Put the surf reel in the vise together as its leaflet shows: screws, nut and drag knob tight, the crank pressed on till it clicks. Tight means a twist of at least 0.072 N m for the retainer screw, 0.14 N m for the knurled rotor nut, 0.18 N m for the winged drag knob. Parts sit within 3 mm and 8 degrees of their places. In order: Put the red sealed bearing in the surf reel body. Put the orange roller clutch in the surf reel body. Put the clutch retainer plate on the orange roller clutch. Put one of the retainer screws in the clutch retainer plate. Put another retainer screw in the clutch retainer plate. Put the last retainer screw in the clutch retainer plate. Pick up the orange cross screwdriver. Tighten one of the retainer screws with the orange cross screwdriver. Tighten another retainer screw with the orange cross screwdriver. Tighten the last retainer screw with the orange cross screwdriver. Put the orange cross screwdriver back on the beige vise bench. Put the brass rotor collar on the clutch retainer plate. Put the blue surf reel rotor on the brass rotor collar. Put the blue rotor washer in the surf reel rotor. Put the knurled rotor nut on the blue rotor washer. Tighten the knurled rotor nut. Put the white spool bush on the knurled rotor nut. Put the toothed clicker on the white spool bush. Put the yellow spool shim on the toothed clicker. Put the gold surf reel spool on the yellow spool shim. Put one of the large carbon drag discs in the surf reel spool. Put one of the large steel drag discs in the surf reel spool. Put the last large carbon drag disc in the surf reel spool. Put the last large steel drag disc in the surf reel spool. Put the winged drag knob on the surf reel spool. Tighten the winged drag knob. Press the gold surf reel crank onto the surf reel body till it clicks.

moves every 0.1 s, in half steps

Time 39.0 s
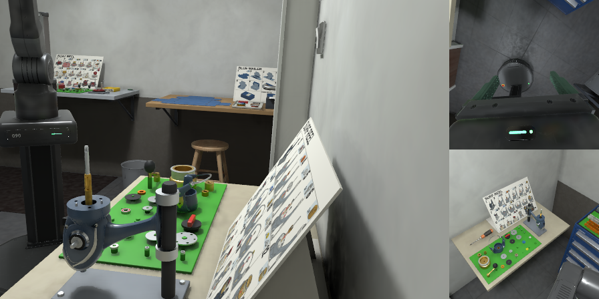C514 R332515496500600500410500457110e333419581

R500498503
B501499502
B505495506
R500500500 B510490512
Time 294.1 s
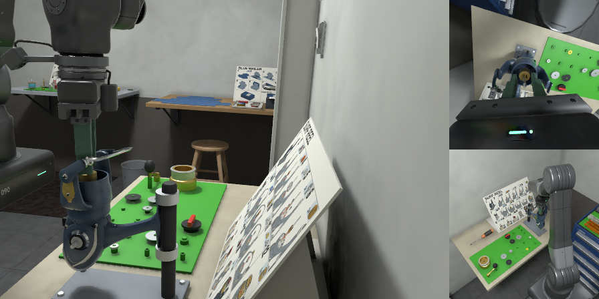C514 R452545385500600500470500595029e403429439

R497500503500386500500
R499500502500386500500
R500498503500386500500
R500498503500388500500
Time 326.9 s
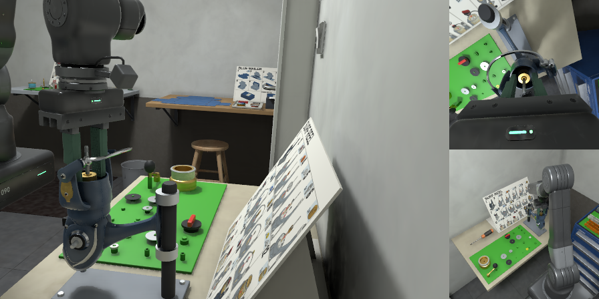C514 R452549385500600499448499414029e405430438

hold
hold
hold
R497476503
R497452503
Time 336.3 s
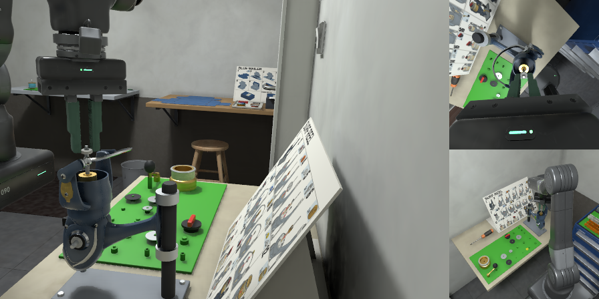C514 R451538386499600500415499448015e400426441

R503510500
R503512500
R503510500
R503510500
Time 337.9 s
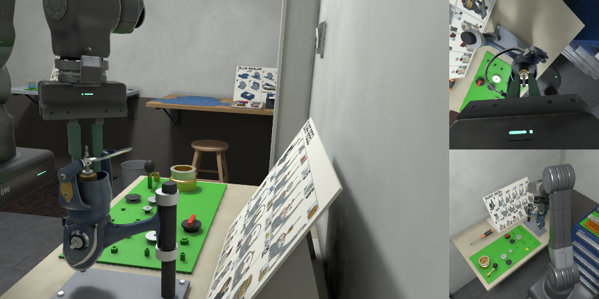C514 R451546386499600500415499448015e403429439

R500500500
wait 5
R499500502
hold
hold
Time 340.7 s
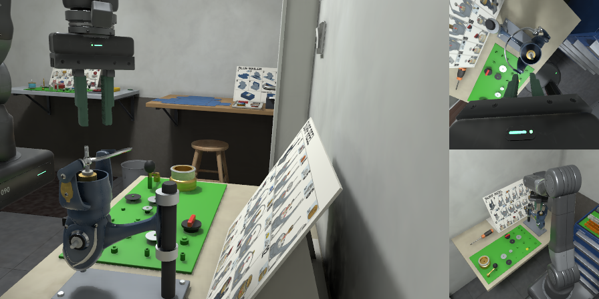C514 R453531397500600499415500448026e394423448

R506560597
R509572594
R512572591501500498504
R510572593
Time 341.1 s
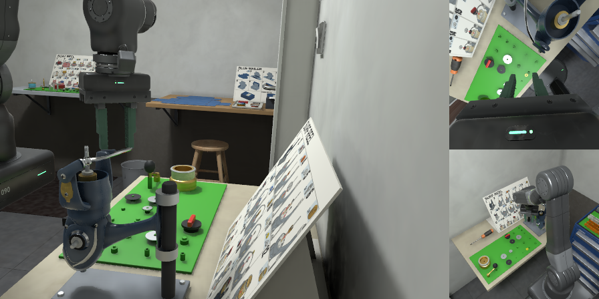C514 R455547418500600499415500448035e399423454

R507574593
R506576592
R506576592
R505574596
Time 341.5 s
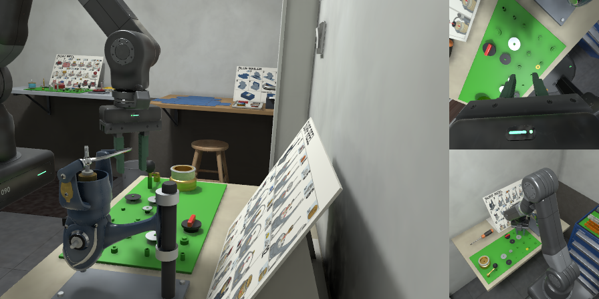C514 R457563438500600499415500448035e409427460

R506570597
R508562589
R512556576
R511552552
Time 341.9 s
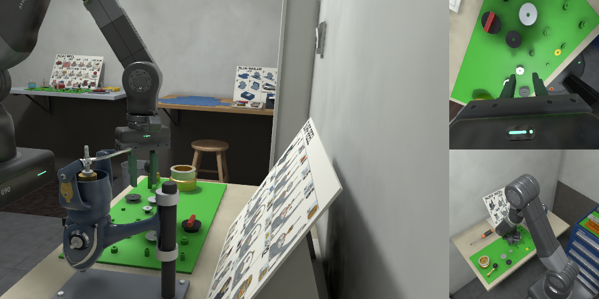C514 R459577456500600499415499448035e421434470

R508550528
R504536511
R500520503
R500510500
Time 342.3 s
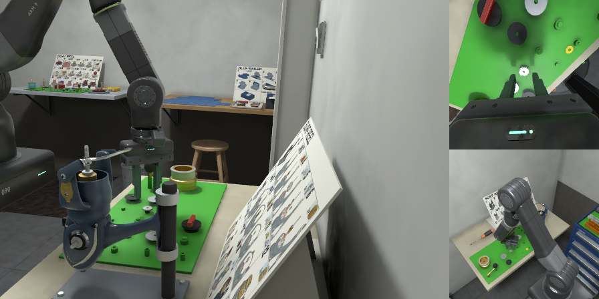C514 R460584458500600500415500448035e428439473

R498506499
hold
R497500500
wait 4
R498498499
hold
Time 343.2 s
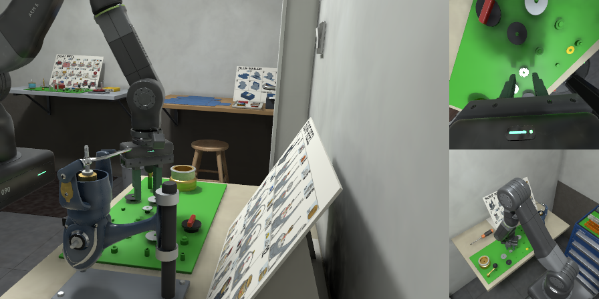C514 R460585458500600500415500448035e429440473

hold
R498500499
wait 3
R499508502
R499518502
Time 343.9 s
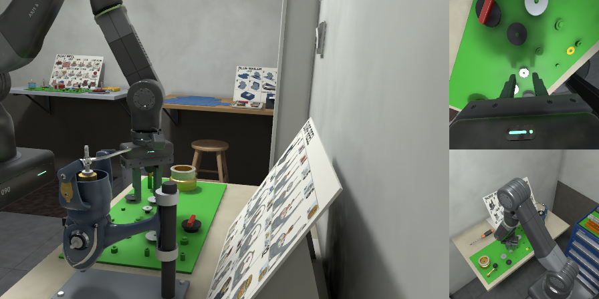C514 R460586458500600500415500448035e430441473

R500524503
R499524502
R499520502
R499514502
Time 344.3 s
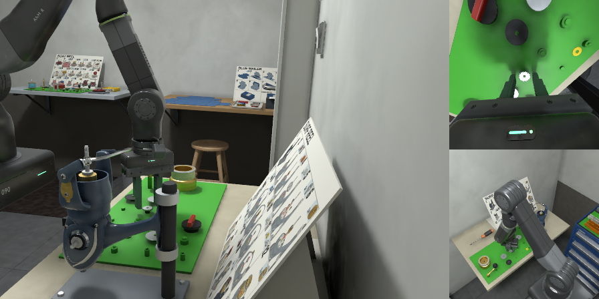C514 R460591458500600500415500448035e434445473

R499510502
R498504499
hold
hold
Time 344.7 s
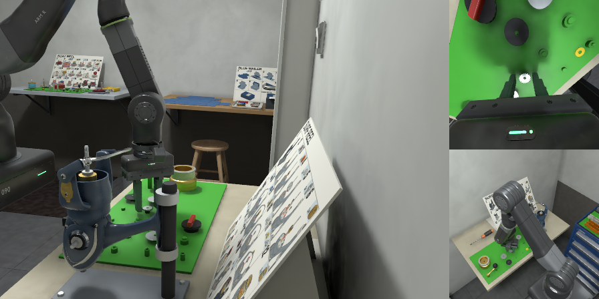C514 R460592459500600500415500448035e435446473

R500500500499500502482
hold
R497500500500500500500
hold
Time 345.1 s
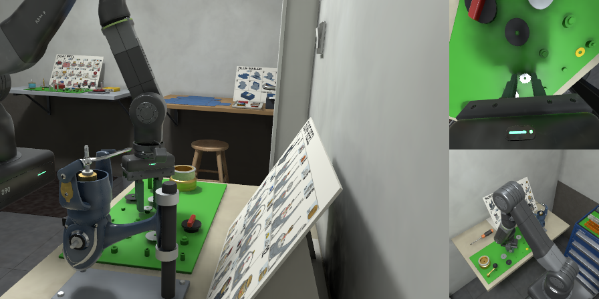C514 R460593459499600499415499448022e436446473

R500498500
hold
R500498500500500500495
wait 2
R500482500
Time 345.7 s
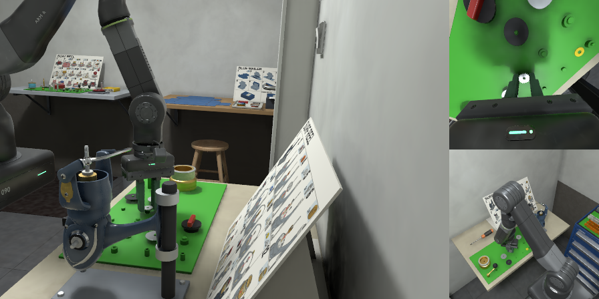C514 R460592459499600499415499448022e436446473

R500462497
R495444478
R491434453
R490426431
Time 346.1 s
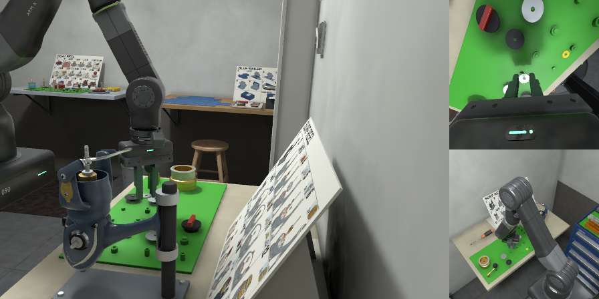C514 R460582454500600500415500448022e427438469

R491422421
R492418417
R490414416
R488418416
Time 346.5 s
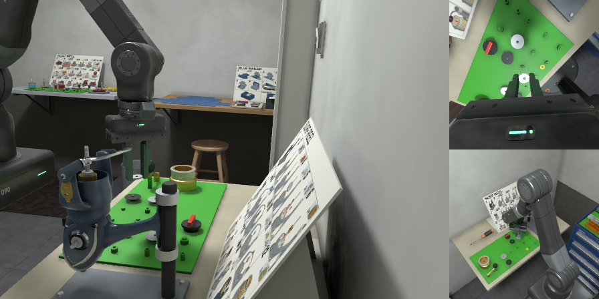C514 R458564436500600500415500448022e412429460

R489422417
R488422416
R486420415
R486420415
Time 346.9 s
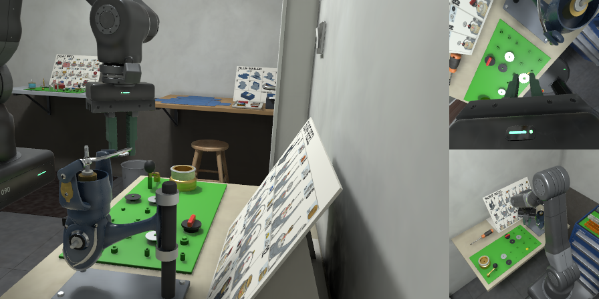C514 R455547417500600500415500448022e400424454

R486424412
R487434407
R490446404
R491460408
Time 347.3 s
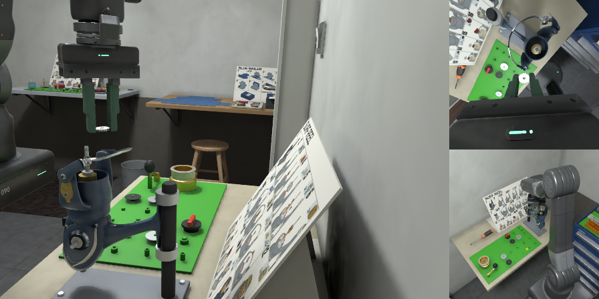C514 R453532397500600500415500448022e395423449

R494474421
R497502451
R500526476
R501528493
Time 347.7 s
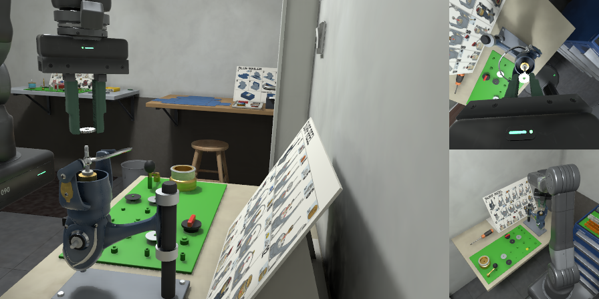C514 R452532385499600500415499448022e398425442

R498518499
R497508503
hold
R497500503
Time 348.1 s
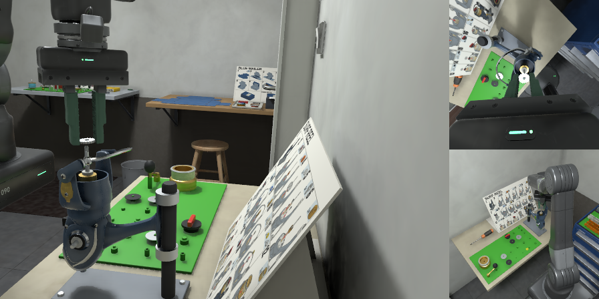C514 R452535385499600499415499448022e399426442

hold
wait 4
R499498504
hold
hold
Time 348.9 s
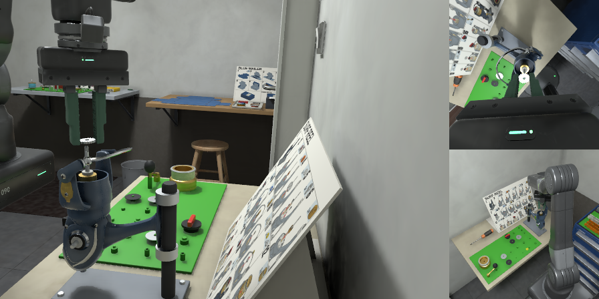C514 R452535385499600500415499448022e399426442

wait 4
R499500502
R496504502
R496508502
R496510502
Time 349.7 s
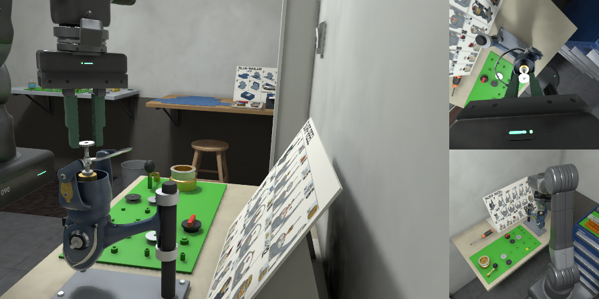C514 R452536385499600500415499448022e399426441

R497510503
R497510503
R497510503
R496510502
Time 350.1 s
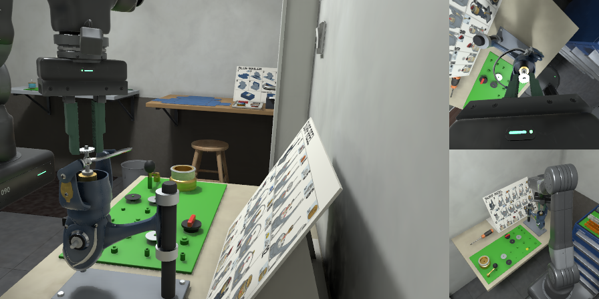C514 R452539385500600499415499448022e400427441

R496510502
R497508503
R497508503
R497510503
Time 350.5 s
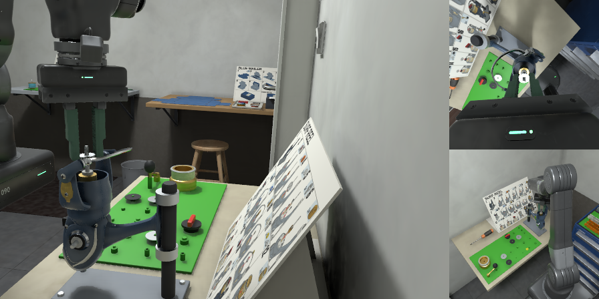C514 R452541385500600499415499448022e401427440

R497510503
R497510503
R497510503
R499510502
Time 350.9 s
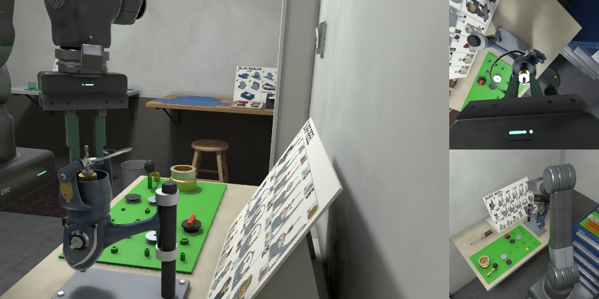C514 R452543385499600500415499448022e402428439

R499510502
R499510502
R499508502
R498506499
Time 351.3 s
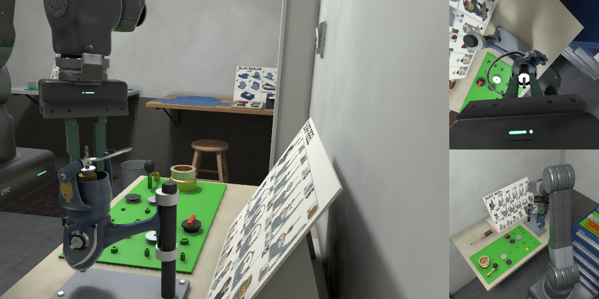C514 R452546385499600500415499448022e403429439

R498504499
hold
hold
R499498502
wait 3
R499500502500500500515
R499500502500500500509
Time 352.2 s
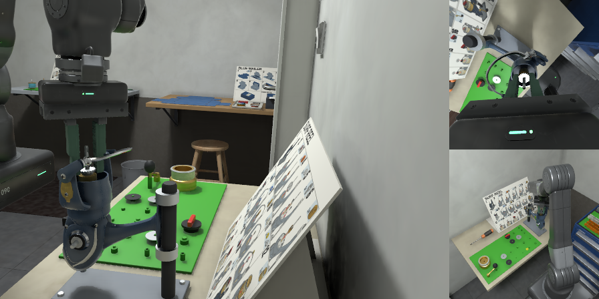C514 R452546385499600500415499448022e404429438

hold
hold
R499490502
R496470502
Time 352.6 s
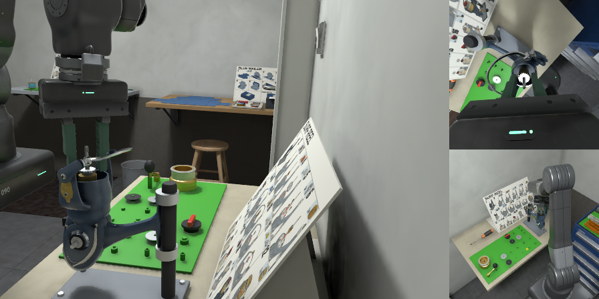C514 R452545385499600500415499448031e404429438

R495444506
R494420513
R493426533500508500500
R484470568500526500500
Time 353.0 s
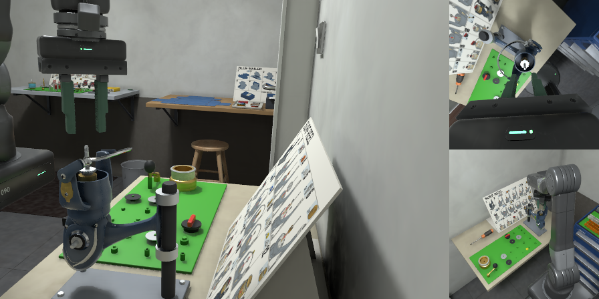C514 R451531390500600499412499452031e396424445

R479520592500542500500
R479548598500544500500
R482564595500540500500
R482576589501540498500
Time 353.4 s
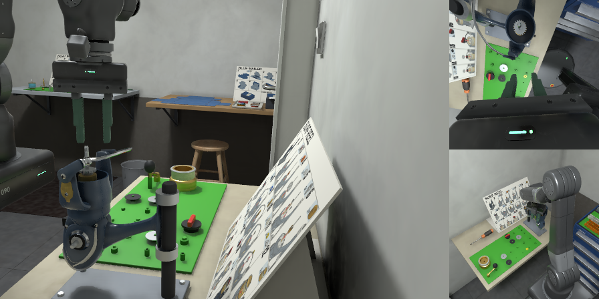C514 R447542410499600499402499482031e393421453

R481584584501538498500
R480590575500528500500
R483596567500522500500
R490600555501518498500
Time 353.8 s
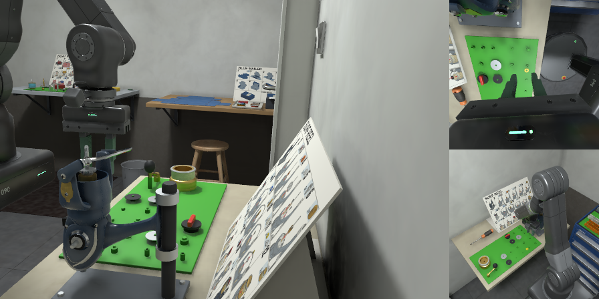C514 R443563426499600499400499503031e402424455

R494600544501518498500
R493592539500516500500
R493580533500512500500
R494564519
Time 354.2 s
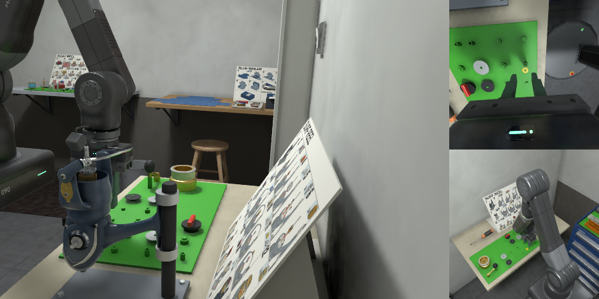C514 R442582434499600499401499513031e420435455

R494546508501504498500
R495526503
R496512502
R496506502
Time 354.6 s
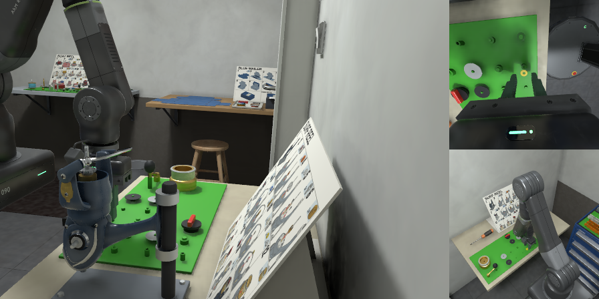C514 R441588434500600500401500515031e427440454

hold
R497500500
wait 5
R499500502
R500504503
R500508503
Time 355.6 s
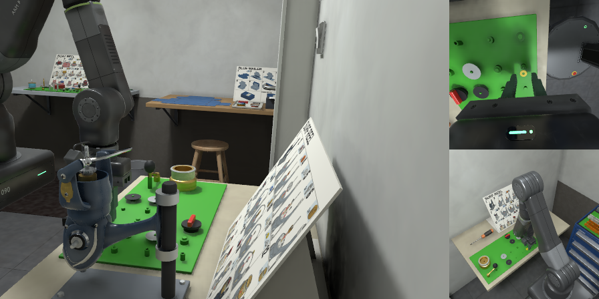C514 R441589434500600500401500515031e428440454

R500508503
R500508503
R499510502
R499512502
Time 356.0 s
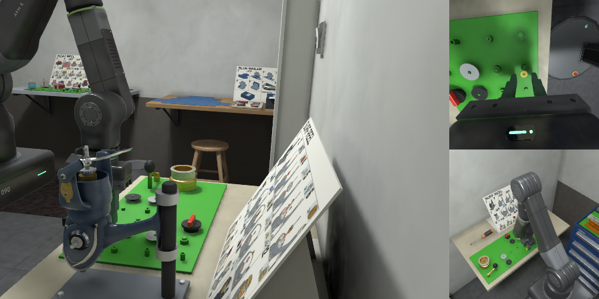C514 R441591435500600500401500515031e430442454

R499510502
R499508502
R498508499
R498508499
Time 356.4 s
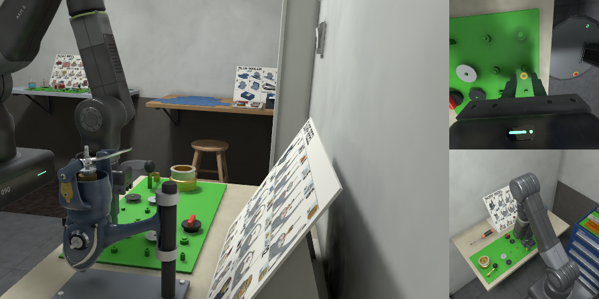C514 R442593435500600500401500515031e432444453

R497508503
R499506504
hold
hold
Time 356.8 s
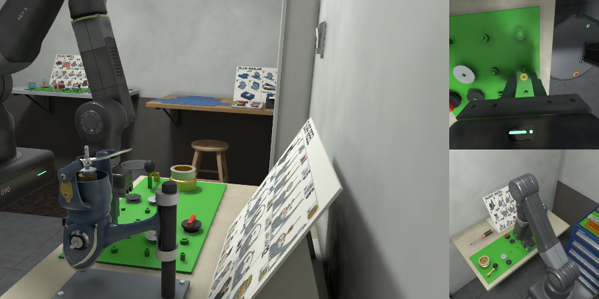C514 R442594435500600500401500515030e434445453

hold
hold
hold
hold
hold
hold
R500502500500500500481
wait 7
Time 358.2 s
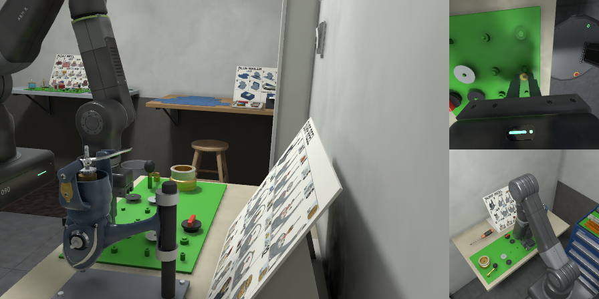C514 R442594435500600500401500515017e434445454

R499484502
R499462502
R497434500
R498410496500498500500
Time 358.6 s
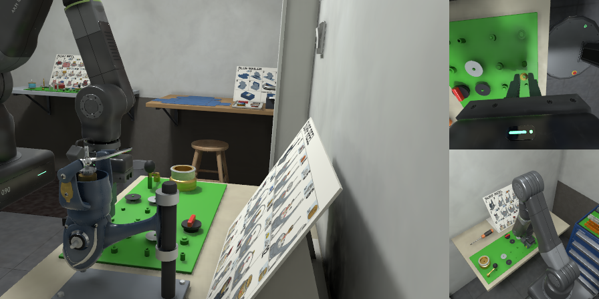C514 R442584435500600500401500515017e426439455

R501398480500492500500
R506396463500486500500
R513400445499478502500
R516406432499472502500
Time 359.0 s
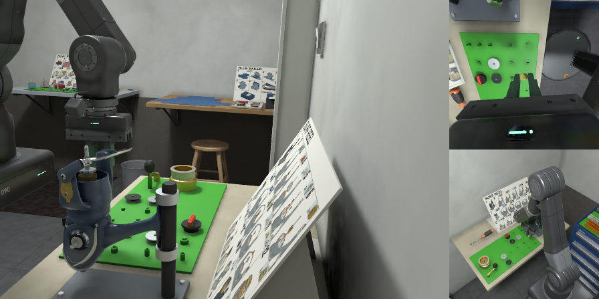C514 R444562426500600500400500501017e406426456

R514410425500470500500
R512412421500468500500
R512414421499468502500
R515414421499466502500
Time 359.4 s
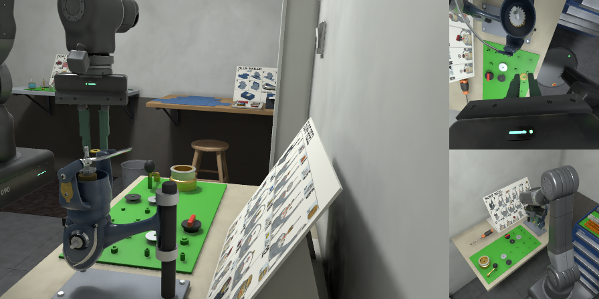C514 R447543409500600500403500478017e395422453

R519416419499466502500
R520422415500466500500
R519444413500466500500
R513470419498466499500
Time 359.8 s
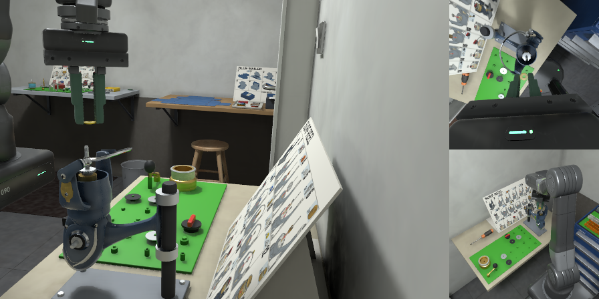C514 R451528390500600500412500453017e394423448

R507506446497478500500
R502532476
R501534496
R499520502500500500500
